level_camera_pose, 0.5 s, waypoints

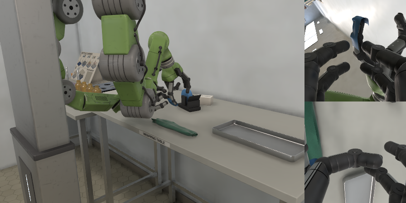R 113 294 1169, 37 88 29, 69 -47 55, 13, tips 18 21 110, 18 49 147, -18 21 146, -18 -61 146. L 38 296 1119, 85 -21 -49, 35 -47 81, 16, tips 18 16 146, 18 -16 147, -18 -16 147, -18 16 146. Base. Camera 1321, -1 27 96, 100 4 0
R528574542537588529569453555013t500500500i500500500m500500500r500500500 L509574530585479451535453581016t500500500i500500500m500500500r500500500 B500500500

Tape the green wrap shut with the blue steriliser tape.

R528574542537588529569453555012t500501501 L511573529585479451535453581016r500500501
